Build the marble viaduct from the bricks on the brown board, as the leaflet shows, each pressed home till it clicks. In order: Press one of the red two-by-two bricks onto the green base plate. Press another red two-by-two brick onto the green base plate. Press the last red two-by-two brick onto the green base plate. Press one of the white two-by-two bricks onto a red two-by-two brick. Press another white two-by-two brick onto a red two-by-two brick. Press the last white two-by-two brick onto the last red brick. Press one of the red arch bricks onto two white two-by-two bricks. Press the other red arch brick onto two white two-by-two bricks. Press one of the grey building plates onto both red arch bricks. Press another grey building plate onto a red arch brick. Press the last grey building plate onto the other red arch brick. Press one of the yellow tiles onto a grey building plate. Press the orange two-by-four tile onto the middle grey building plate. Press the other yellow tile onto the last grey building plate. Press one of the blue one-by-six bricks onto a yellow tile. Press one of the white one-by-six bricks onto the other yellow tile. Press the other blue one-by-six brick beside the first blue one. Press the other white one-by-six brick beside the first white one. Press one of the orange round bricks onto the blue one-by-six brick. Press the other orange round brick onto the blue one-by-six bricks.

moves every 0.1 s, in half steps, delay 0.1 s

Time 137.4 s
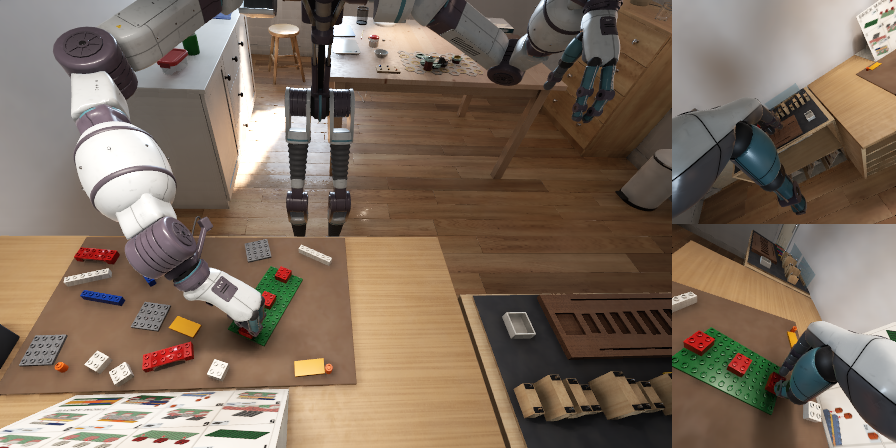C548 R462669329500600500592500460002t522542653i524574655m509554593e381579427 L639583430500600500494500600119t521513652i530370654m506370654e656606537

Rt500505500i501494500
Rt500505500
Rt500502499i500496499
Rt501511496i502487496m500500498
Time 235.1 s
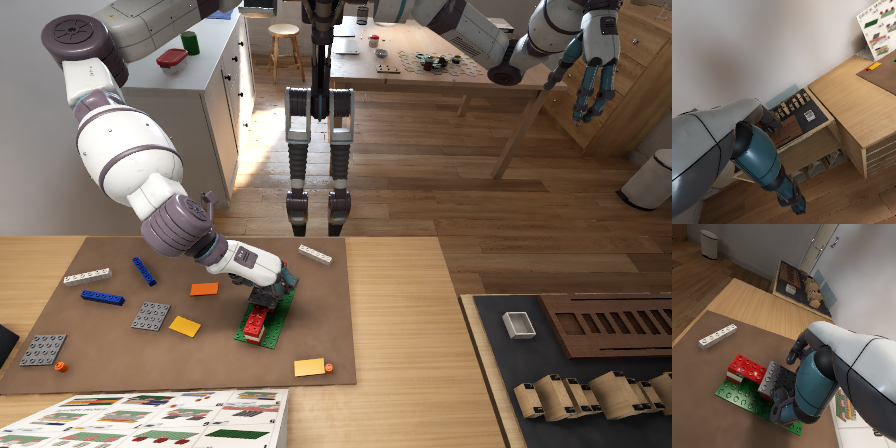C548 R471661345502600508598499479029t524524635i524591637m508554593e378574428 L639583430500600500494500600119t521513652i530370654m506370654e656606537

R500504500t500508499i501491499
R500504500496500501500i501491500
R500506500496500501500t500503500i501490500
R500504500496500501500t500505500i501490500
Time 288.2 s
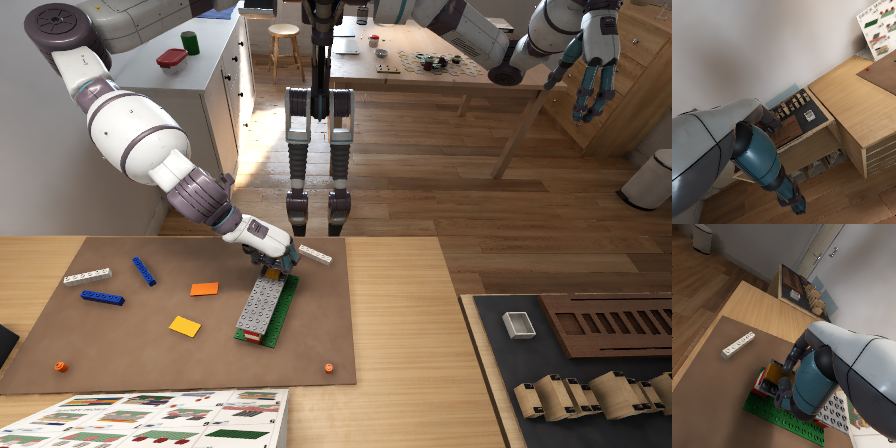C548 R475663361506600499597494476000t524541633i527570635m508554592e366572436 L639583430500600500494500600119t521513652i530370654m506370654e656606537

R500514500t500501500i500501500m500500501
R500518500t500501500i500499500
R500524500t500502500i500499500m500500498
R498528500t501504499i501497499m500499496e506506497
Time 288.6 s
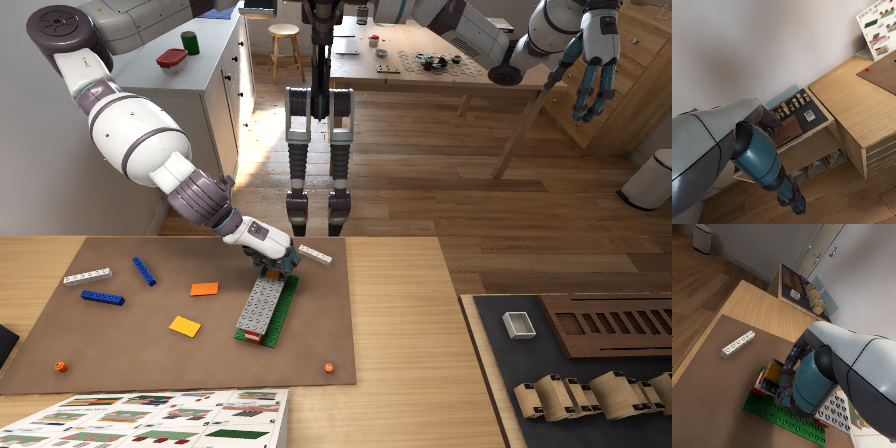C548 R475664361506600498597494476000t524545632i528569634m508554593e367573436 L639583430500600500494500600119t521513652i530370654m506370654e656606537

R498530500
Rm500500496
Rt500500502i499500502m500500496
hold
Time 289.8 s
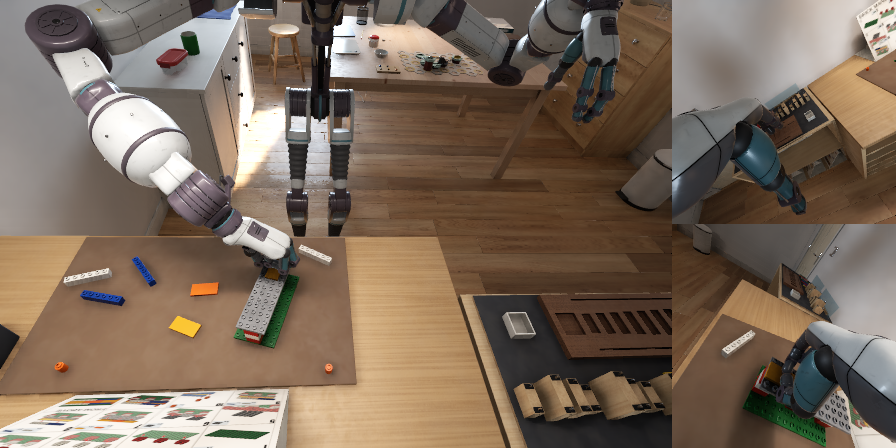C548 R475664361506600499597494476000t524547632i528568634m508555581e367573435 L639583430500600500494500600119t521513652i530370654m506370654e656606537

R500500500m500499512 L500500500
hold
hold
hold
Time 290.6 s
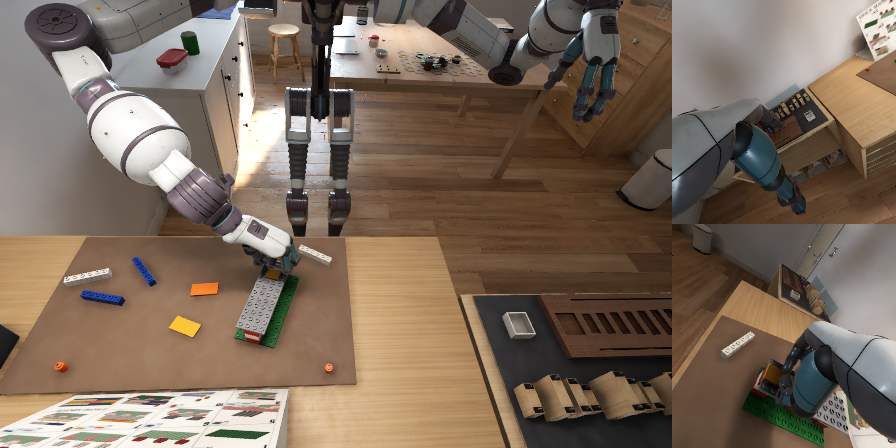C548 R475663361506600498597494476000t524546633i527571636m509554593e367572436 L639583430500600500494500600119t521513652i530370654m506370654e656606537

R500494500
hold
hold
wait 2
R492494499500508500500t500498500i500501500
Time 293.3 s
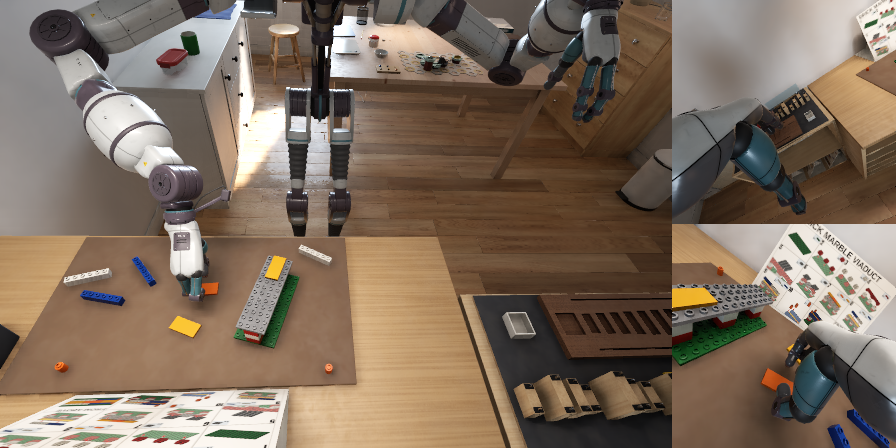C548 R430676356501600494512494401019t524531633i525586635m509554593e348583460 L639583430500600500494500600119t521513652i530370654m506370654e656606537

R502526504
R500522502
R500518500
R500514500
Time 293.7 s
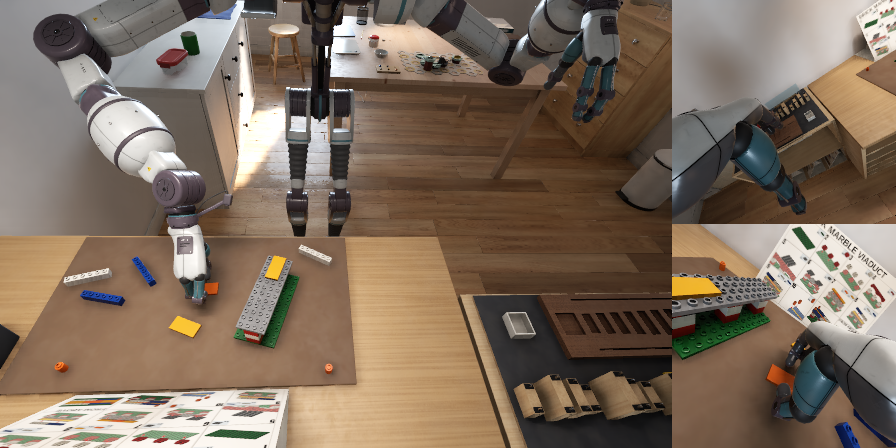C548 R430681356501600494512494401019t524531633i525586635m509554593e349585460 L639583430500600500494500600119t521513652i530370654m506370654e656606537

R500510500
hold
hold
hold
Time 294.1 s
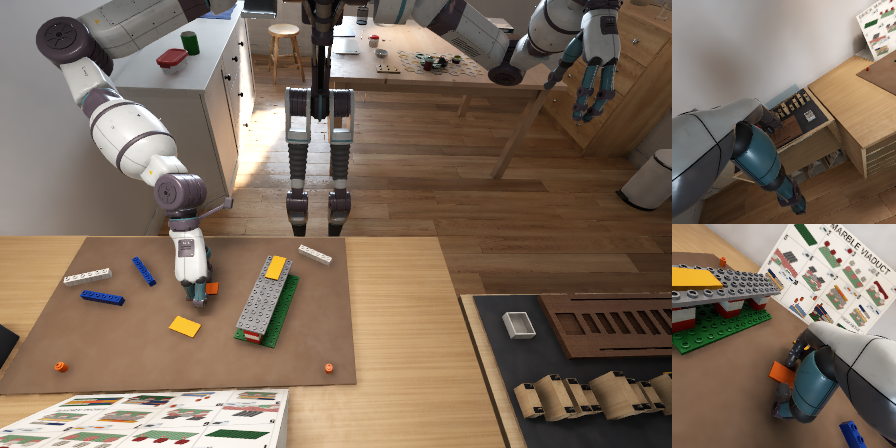C548 R430683356501600494512494401019t524531633i525586635m509554593e350587460 L639583430500600500494500600119t521513652i530370654m506370654e656606537

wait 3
Rt500503500i500497500
Rt500505500i500495500
hold
Ri500495500
Rt500499500i500498500
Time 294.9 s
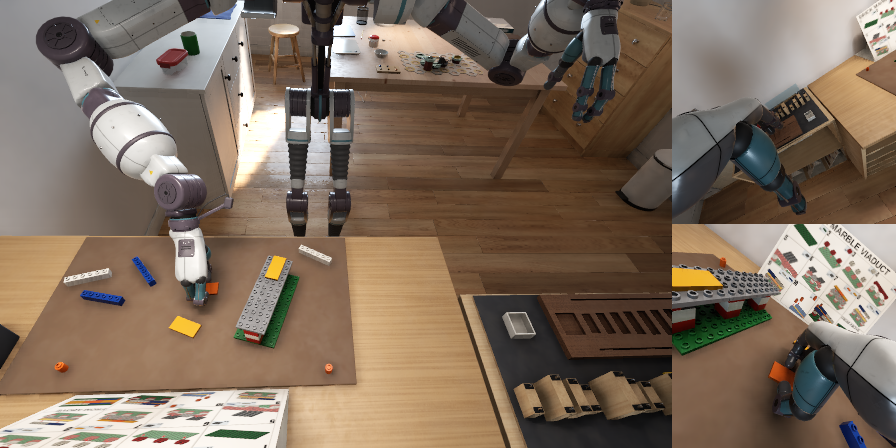C548 R430683356501600494512494401013t524535633i526582635m509554593e350587460 L639583430500600500494500600119t521513652i530370654m506370654e656606537

Rt500499499i500498499m500500499
Rm500500496
Rt500502499i500498499
Rm500500496
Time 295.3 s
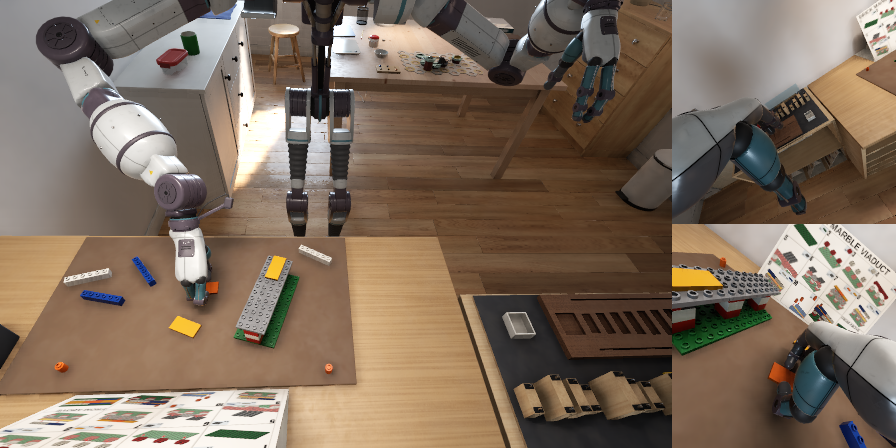C548 R430683356501600494512494401014t524533633i526580635m509554591e350587460 L639583430500600500494500600119t521513652i530370654m506370654e656606537

Rm500500497
Rm500500497
R502492500
R502476500500498500500
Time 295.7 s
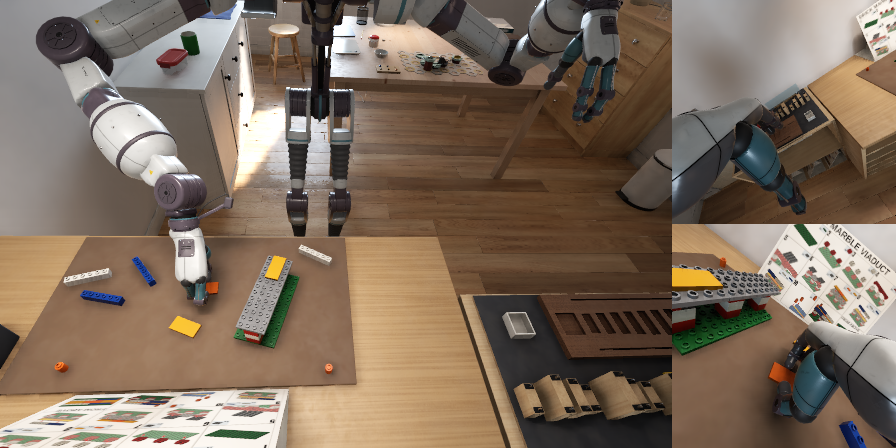C548 R430683356501600494512494401013t524534633i526581635m509554586e350587460 L639583430500600500494500600119t521513652i530370654m506370654e656606537

R514458496500486500500
R535446491500470500500e498462484
R555442487500456500500e506454469
R566444481502446500500
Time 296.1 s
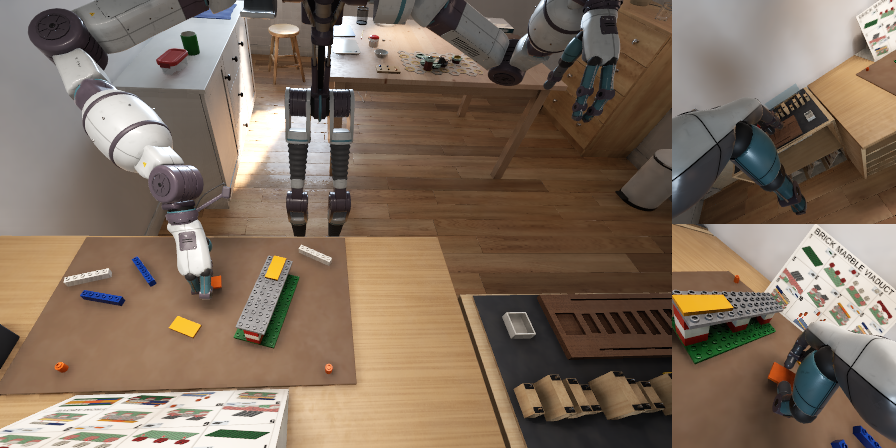C548 R435674355502600494527494404013t524534633i526581635m509554586e349582459 L639583430500600500494500600119t521513652i530370654m506370654e656606537

R570450481502440500500
R570448481502440500500
R566456483502442500500
R566470483502444500500
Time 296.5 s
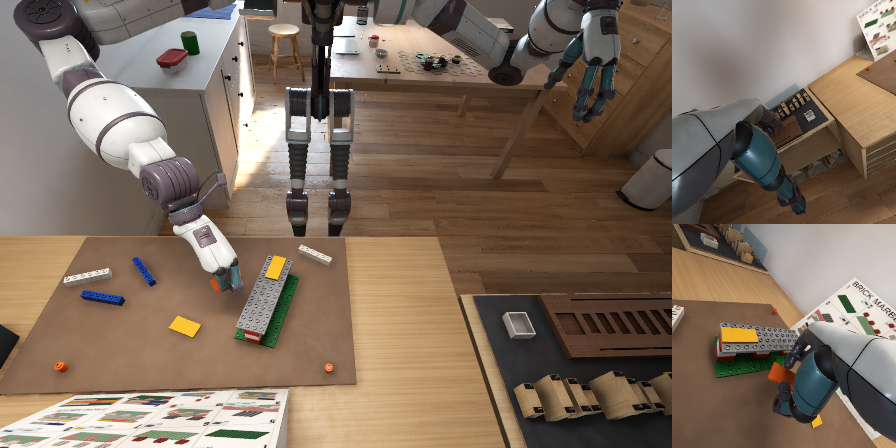C548 R450663351503600496564495424013t524534633i526581635m509554586e353572449 L639583430500600500494500600119t521513652i530370654m506370654e656606537

R564484484502446500500
R560492482504448499500
R556498483502452498500
R549502488502460498500
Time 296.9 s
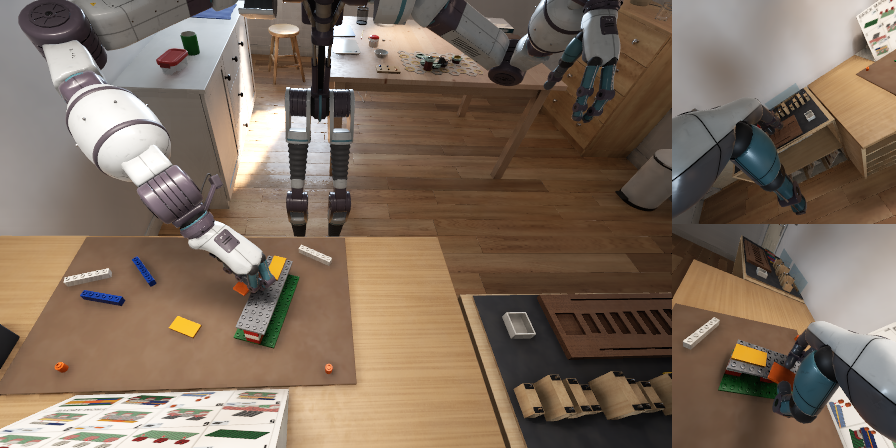C548 R462659348503600498587496450013t524534633i526581635m509554586e363571439 L639583430500600500494500600119t521513652i530370654m506370654e656606537

R537504491500468500500
R528510494500478500500
R518514496500486500500e524510485
R508514499
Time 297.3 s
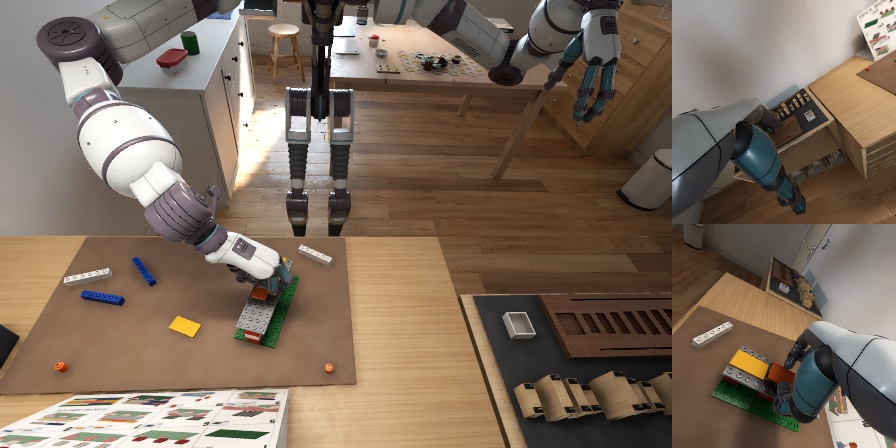C548 R471661346504600499596496474013t524534633i526581635m509554586e371577433 L639583430500600500494500600119t521513652i530370654m506370654e656606537

R502508498500498500500
hold
R500504500
hold
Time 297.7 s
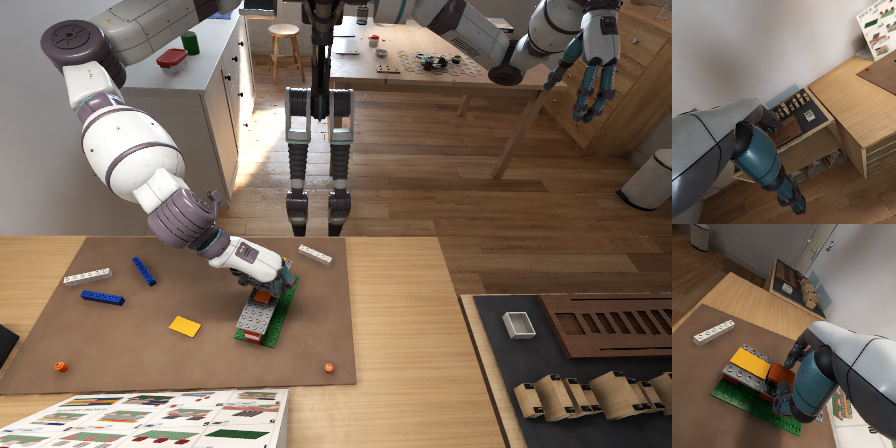C548 R472663346504600500597496476013t524534633i526581635m509554586e373578432 L639583430500600500494500600119t521513652i530370654m506370654e656606537

R500502500
hold
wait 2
R498504498506498499500
R498504496512496498500
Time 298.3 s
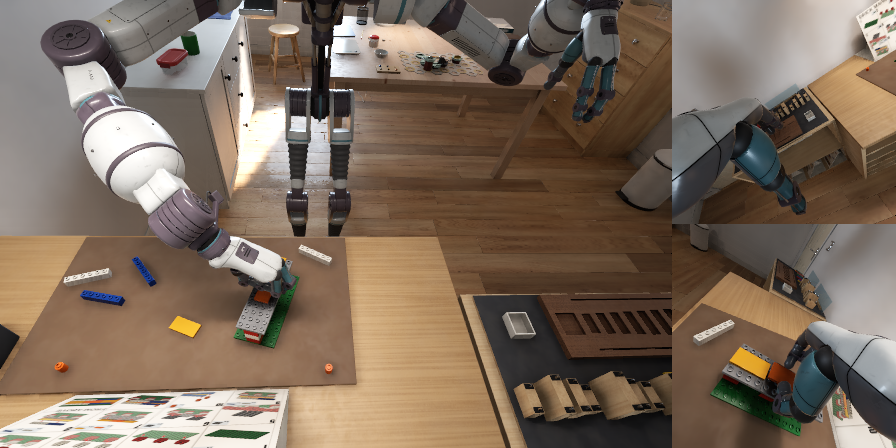C548 R472663346504600499597496476013t524534633i526581635m509554586e373578432 L639583430500600500494500600119t521513652i530370654m506370654e656606537

R498506496516494498500
R499504494514494498500
R500506498
R500506500
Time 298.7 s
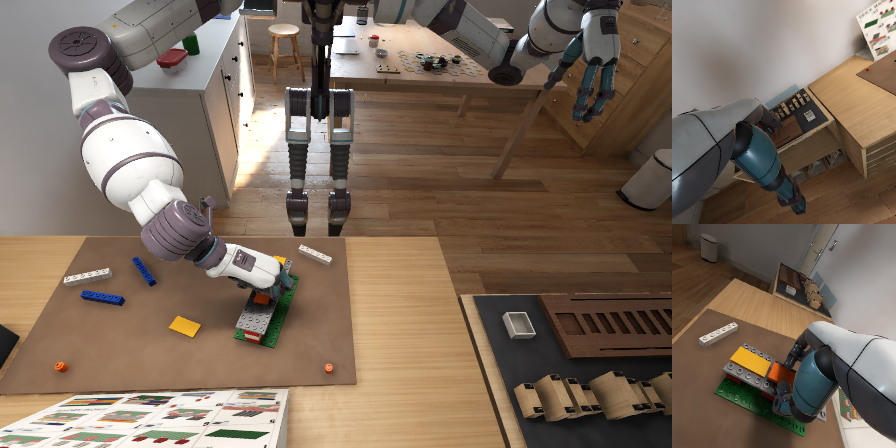C548 R471664345506599509598497479013t524534633i526581635m509554586e378581429 L639583430500600500494500600119t521513652i530370654m506370654e656606537

R500504502502500500500
R500504500
R500504502500500500500
R500502502
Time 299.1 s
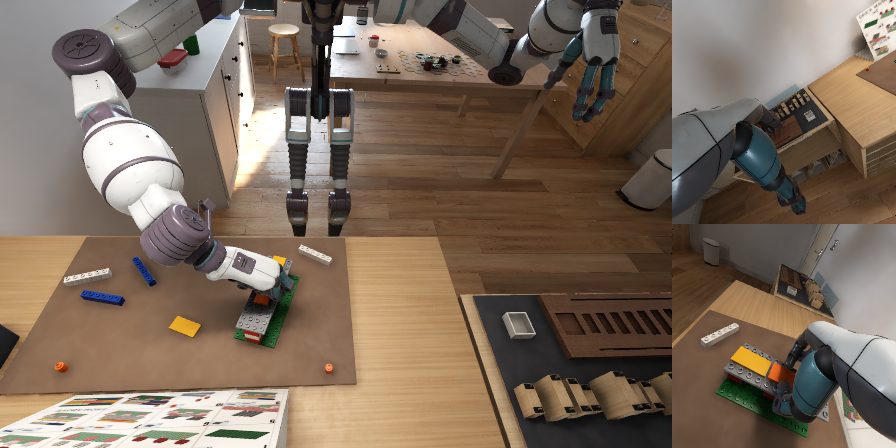C548 R471665346506599511598497479013t524534633i526581635m509554586e379581429 L639583430500600500494500600119t521513652i530370654m506370654e656606537

R501502504
hold
R500504502
R500506502t501501500i500497499
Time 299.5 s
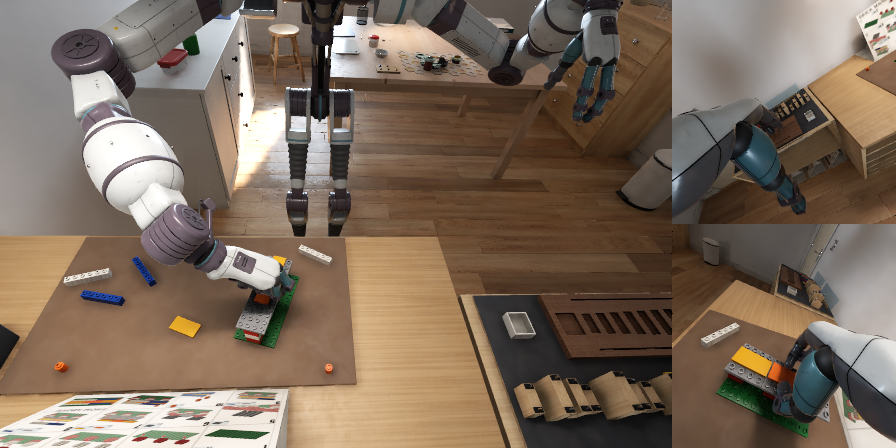C548 R471665346506599510598497479013t524534633i526581635m509554586e378581429 L639583430500600500494500600119t521513652i530370654m506370654e656606537

hold
hold
R500506500
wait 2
R500502502
R500500502
R500500502500502500500
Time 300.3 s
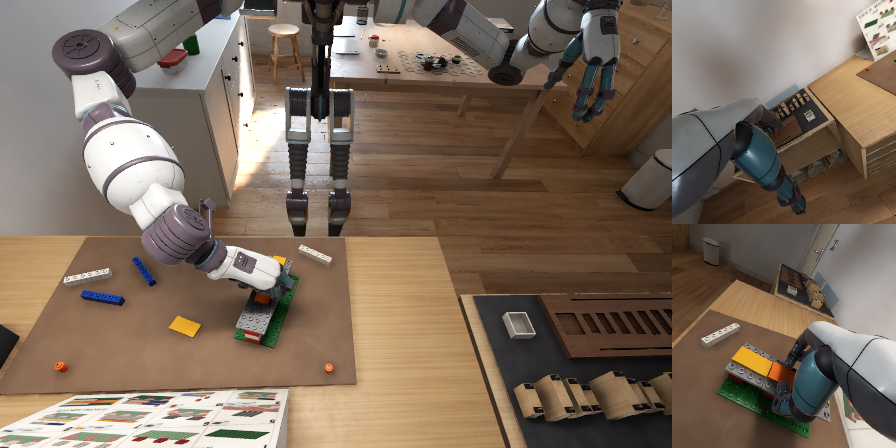C548 R471665346506599510598497479013t524534633i526581635m509554586e378581429 L639583430500600500494500600119t521513652i530370654m506370654e656606537

R500500502500506500500
hold
R500502500
hold
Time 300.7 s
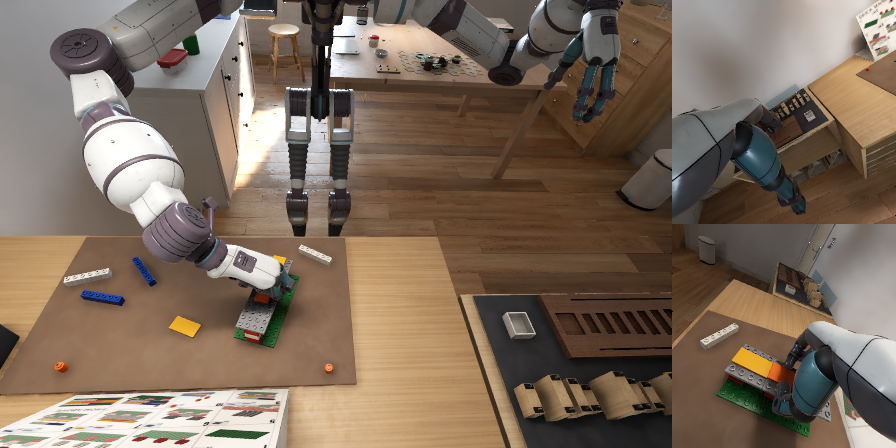C548 R471665347506599511597497477013t524534633i526580635m509554586e377581430 L639583430500600500494500600119t521513652i530370654m506370654e656606537

R500504500
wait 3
R500502500t500501500i500499500
Rt500500501i500499500
R500500500t500499500i500501500
R500498500
R500494500t500498500i500502500e498492498
R500490500t500497500i500504500m500500502e498490498
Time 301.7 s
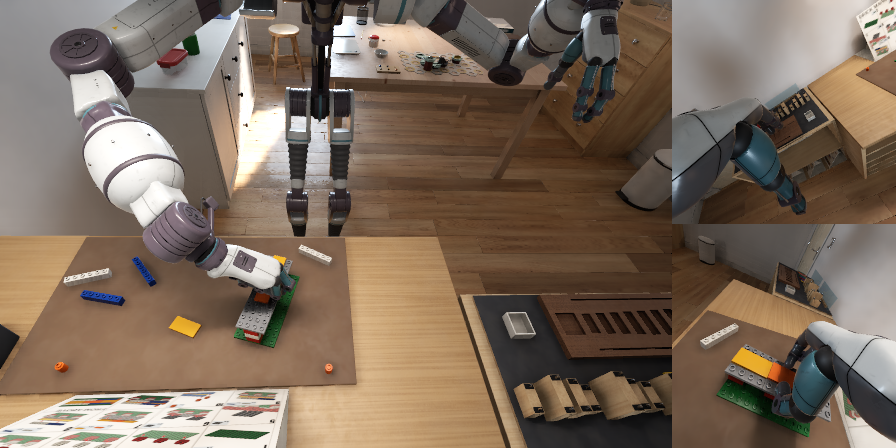C548 R471665347506599510597497477014t525533634i526581635m509554586e377581430 L639583430500600500494500600119t521513652i530370654m506370654e656606537

R500490500m500500504e498492500
R500490500m500500505e498494500
Rm500500504e498496500
Rm500500503
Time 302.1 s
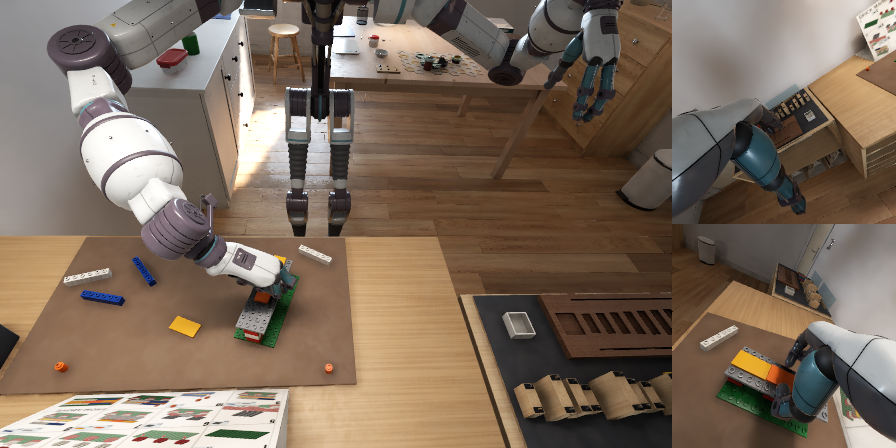C548 R471663347506599510597497477019t524530634i526585635m509554589e377579430 L639583430500600500494500600119t521513652i530370654m506370654e656606537

R500500500m500500502
hold
Rt500502500i500498500
R500500500498500498500t500506500i500495500
R498502500494500499500t500509499i501492500
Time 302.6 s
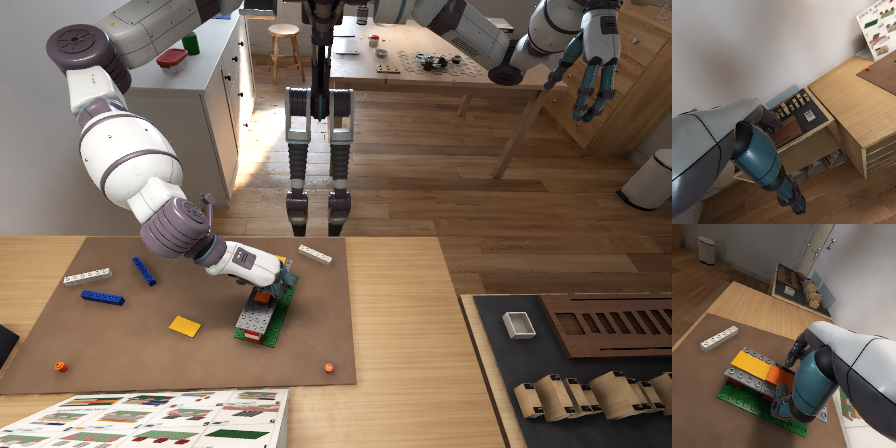C548 R471662347506599510597497477019t524531634i526585635m509554592e376579430 L639583430500600500494500600119t521513652i530370654m506370654e656606537

R498502500494500501500t500511499i501490500
R498502498494500501500t500508500i501495500
R500500498494500501500t499505500i500495500
R500502498494500501500t499504500i500496500
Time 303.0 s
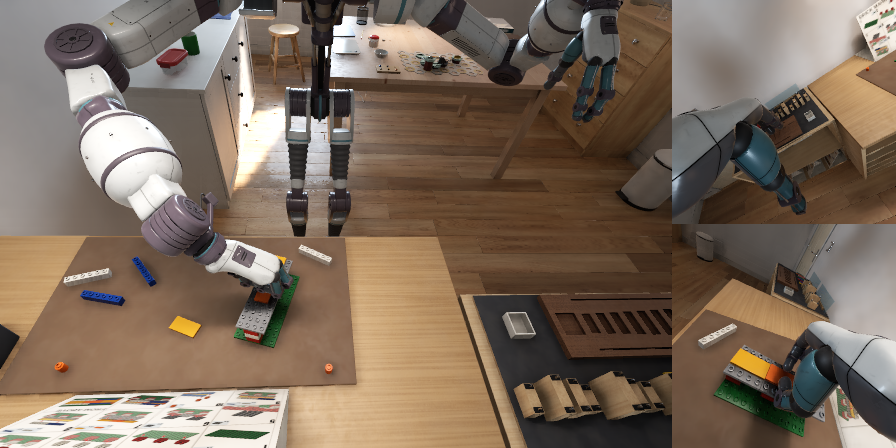C548 R471663346506600506597495477002t524542633i527575635m509554592e375579431 L639583430500600500494500600119t521513652i530370654m506370654e656606537

R502502498494500499500t500496499i500495499m500500499
R500502500494500499500t500497500i500499500m500500501
R500502500494500501500t500501500
R500502498494500501500t500503499i500498499m500500501
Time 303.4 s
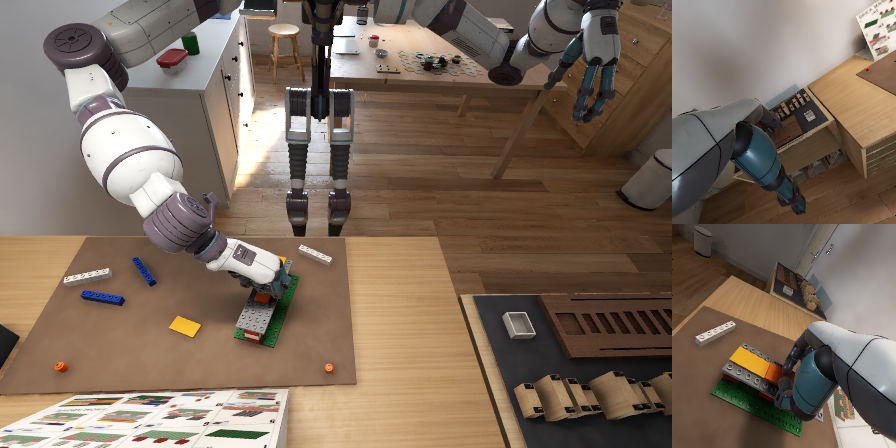C548 R471663346506600502597494477001t524541633i527571635m509554592e374580432 L639583430500600500494500600119t521513652i530370654m506370654e656606537

R500508500t501508497i501493497m500500496
R500516500t500502500i500500501m500501500
R500520500t500502500i500499500m500500499
R500520500t500498502i499505502m500500502
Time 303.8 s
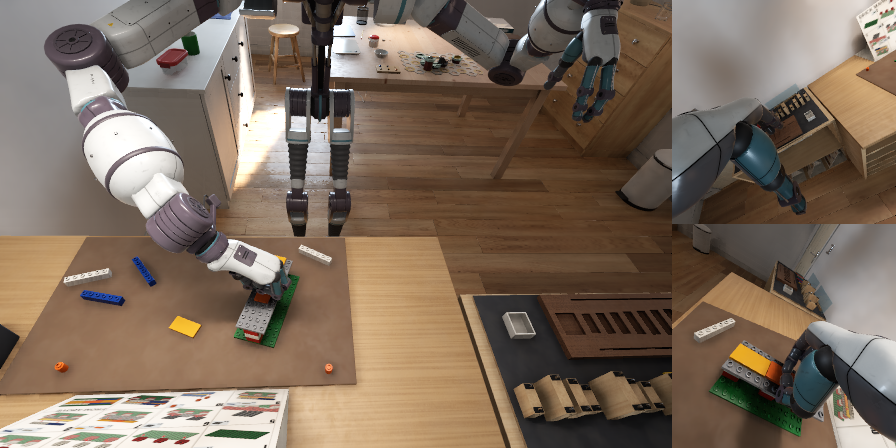C548 R471664345506600499597494477000t525547631i528567633m509554591e374580432 L639583430500600500494500600119t521513652i530370654m506370654e656606537

R498526502t499498503i499505503
R500530502i499506504
R500528500t500496504i499506504
Rt500495505
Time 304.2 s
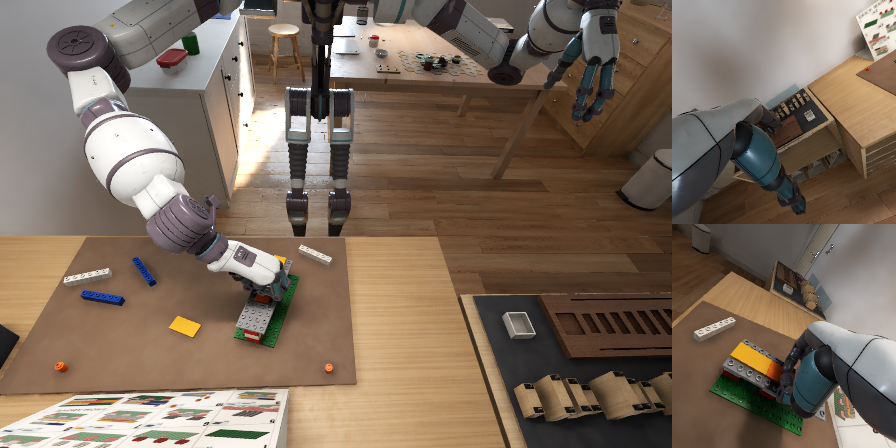C548 R471665345506600499597494477000t524548631i528568633m509554593e374581432 L639583431500600500494500600119t521513652i530370654m506370654e656606537

R500526500500500500500i498507505 L501500496
Rt499494505
R500524500t499494506i498508506
R502514500t500493507e500496498
R502502500t500492507i498509506
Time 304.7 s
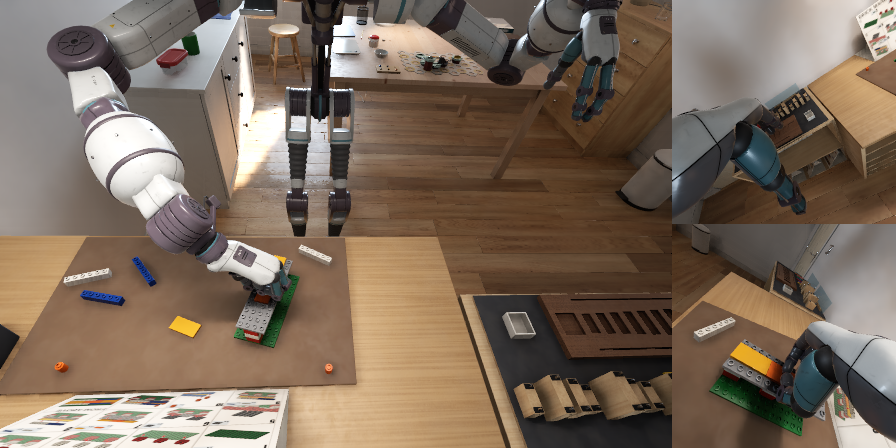C548 R471665346507600499597493477000t524548631i528569634m509554593e374581432 L639583431500600500494500600119t521513652i530370654m506370654e656606537

R500500500
R498498500t500493504
R498494500
R498490498t499496501i499501501
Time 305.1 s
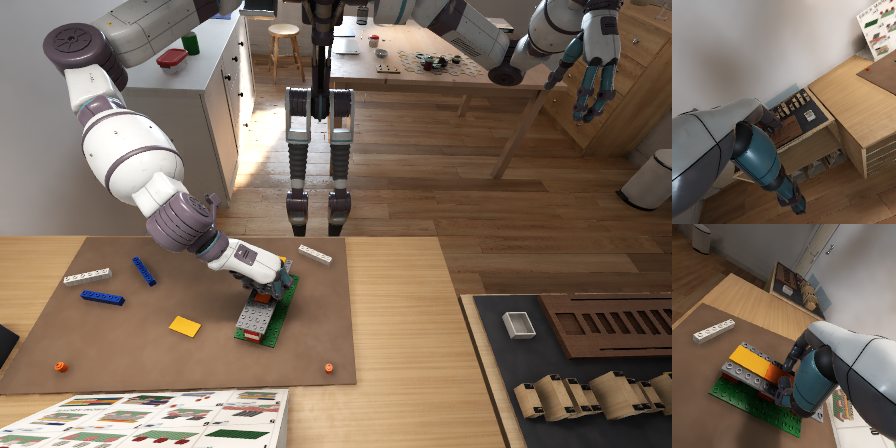C548 R471664346506600499597494477002t524543636i526576639m509554593e373580432 L639583430500600500494500600119t521513652i530370654m506370654e656606537

R498492498t500499500i501496498
Rt500504497i501494497
Rt500505497i501495497
Rt500504497
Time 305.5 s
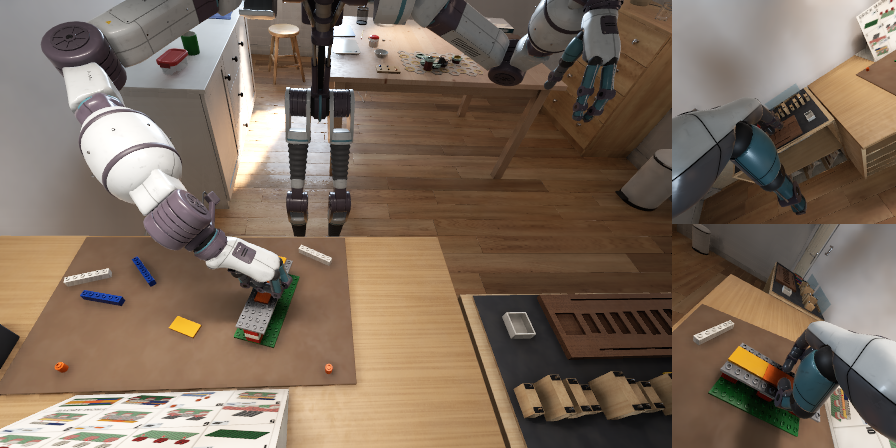C548 R471662345506600499597494477001t524542636i527573637m509554593e373579432 L639583430500600500494500600119t521513652i530370654m506370654e656606537

R500500500500502500500t500500498i500501499
R494492499500508500500t500495499i499505499
R483484496500516500500t500492499i499508499
R468486490500532500500t500489502i499510500
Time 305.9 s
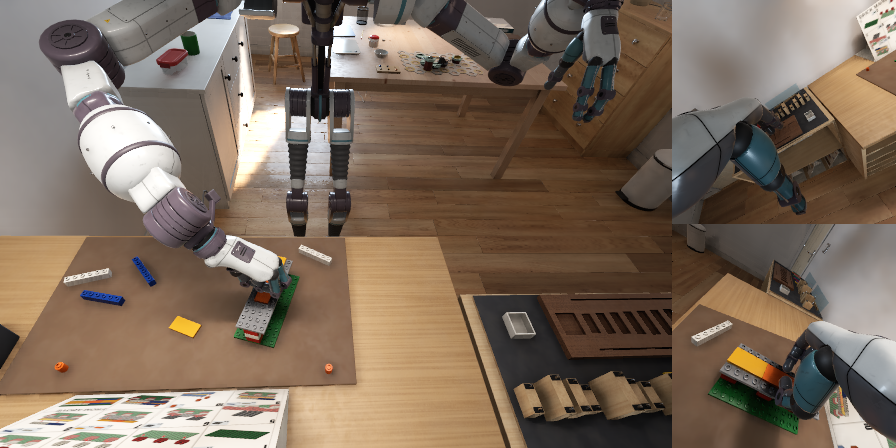C548 R470661345506600499596494473002t524542633i527575635m509554593e372578432 L639583430500600500494500600119t521513652i530370654m506370654e656606537

R456496488500546500500t500490501i499510500e464464521
R448502487500554500500
R448500485500554500500t500497499
R450506484500554500500e471490526
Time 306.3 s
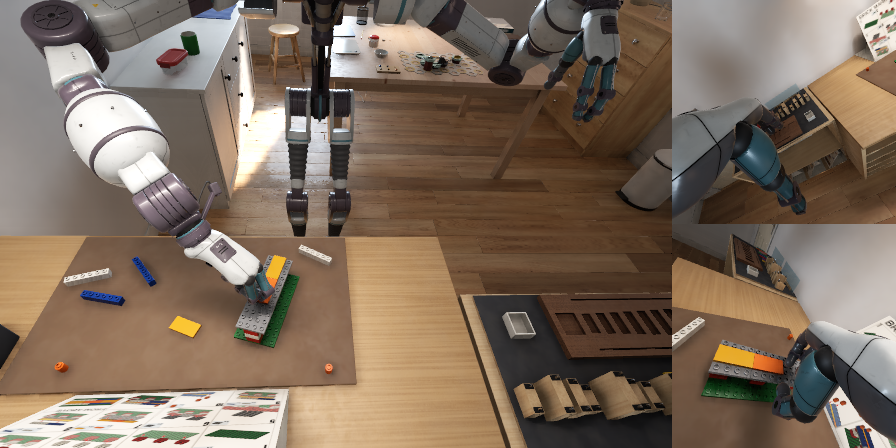C548 R462660342505600497584494447018t524532634i526585635m509554593e365571436 L639583430500600500494500600119t521513652i530370654m506370654e656606537

R450510484500554500500e472524534
R448516487498556500500e476546535
R441522483498562502500
R441526481498564502500
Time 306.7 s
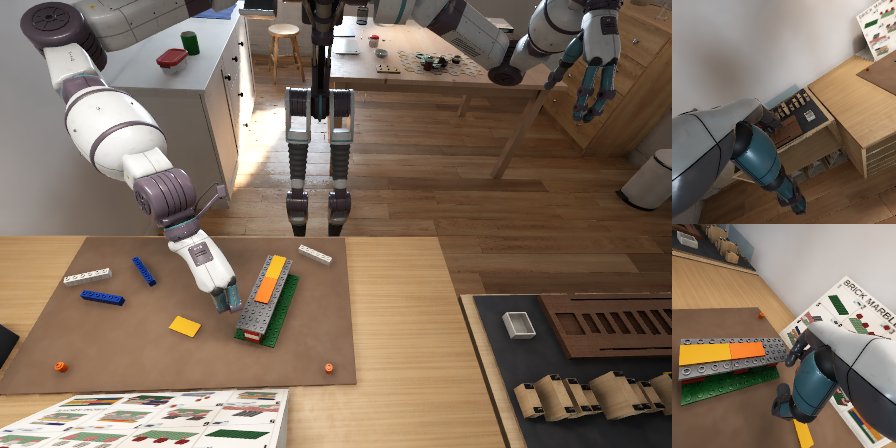C548 R449662339504600496552494415019t524531633i525586635m509554593e359574443 L639583430500600500494500600119t521513652i530370654m506370654e656606537

R441532479498564502500
R443538481498564502500
R443538481498564502500
R445534483498558502500e516530496
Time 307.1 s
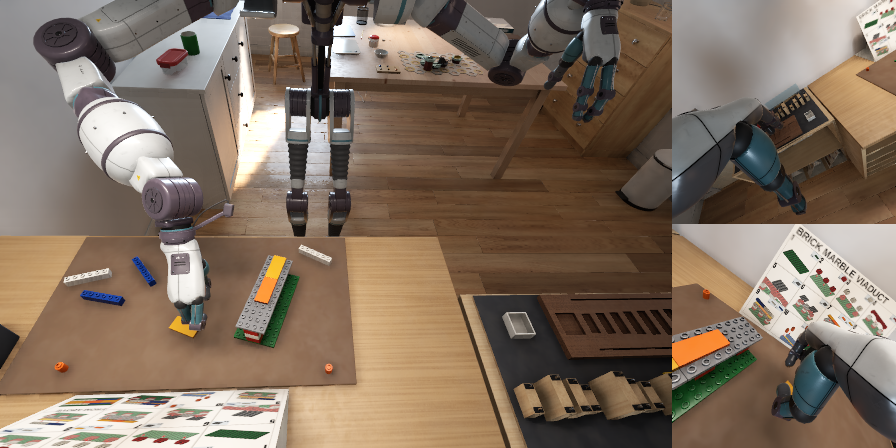C548 R437668335502600494507494400019t524531633i525586635m509554593e359582446 L639583430500600500494500600119t521513652i530370654m506370654e656606537

R452530484500550502500e519522491
R462526487500542502500e519520489
R471520492501532504500
R481518496501520504500
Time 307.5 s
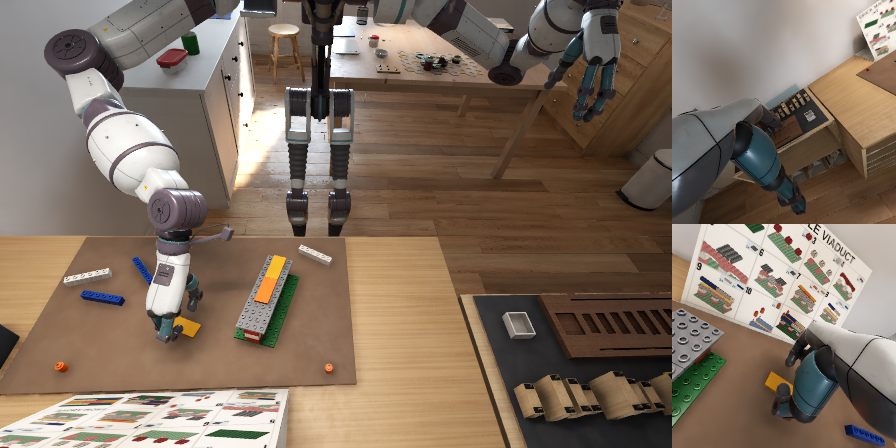C548 R427674332500600494473494404019t524531633i525586635m509554593e362587445 L639583430500600500494500600119t521513652i530370654m506370654e656606537

R492510499
R498510502
R498506502
R500504500
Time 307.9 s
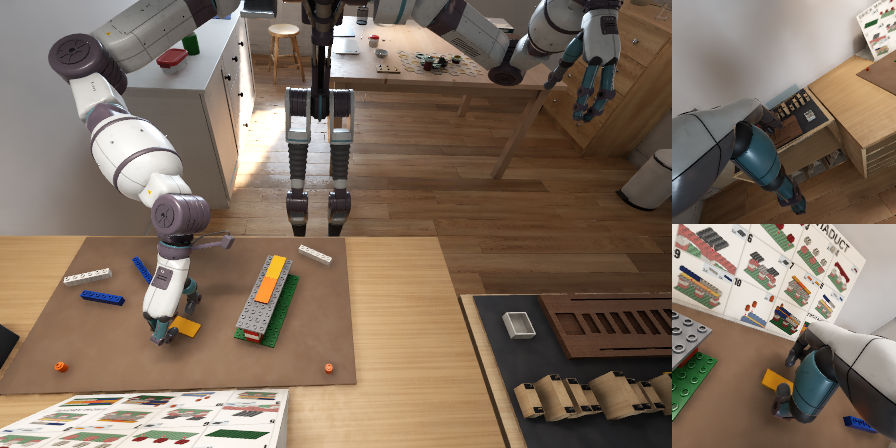C548 R425676331499600494467494406019t524531633i525586635m509554593e363589445 L639583430500600500494500600119t521513652i530370654m506370654e656606537

hold
hold
hold
R500510500500502500500
R500520500
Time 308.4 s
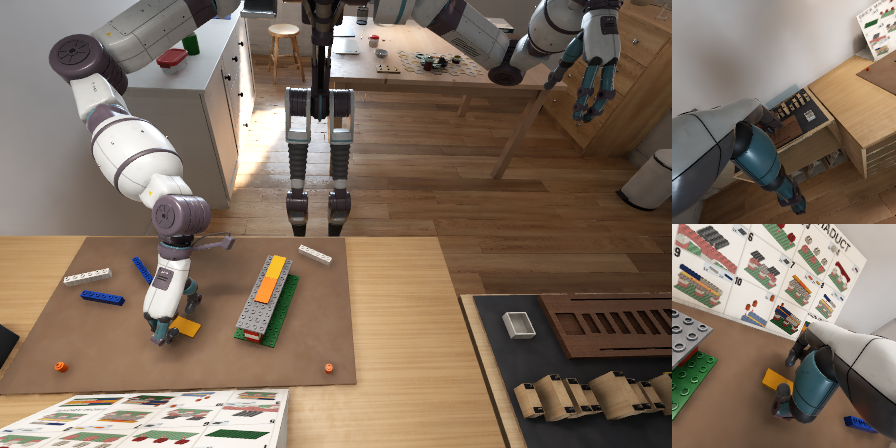C548 R425676331498600494467494406019t524531633i525586635m509554593e364590445 L639583430500600500494500600119t521513652i530370654m506370654e656606537

R500526500
R500522500
R500520500
R500516500
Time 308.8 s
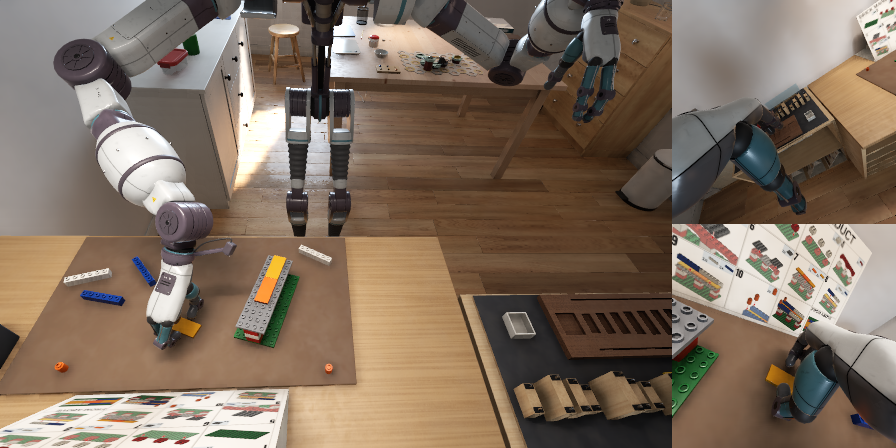C548 R425681331498600494466494406019t524531633i525586635m509554593e365592444 L639583430500600500494500600119t521513652i530370654m506370654e656606537

hold
R502502500
hold
hold
hold
